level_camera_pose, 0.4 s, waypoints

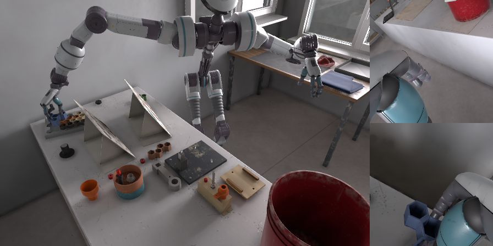R -829 890 1327, 14 98 -15, -72 0 -70, 24, tips 22 27 153, 22 88 154, 9 56 79. L 679 711 1296, 0 100 0, -21 0 98, 119, tips 21 14 152, 30 -130 154, 6 -130 154. Base. Camera 1028, -1 59 81, 100 2 0
R293722582514598485428500430024t500500500i500500500m500500500 L670678574500600500479500598119t500500500i500500500m500500500 B500500500

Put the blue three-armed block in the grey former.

R288731593508598482408500461008t503528493i504473493
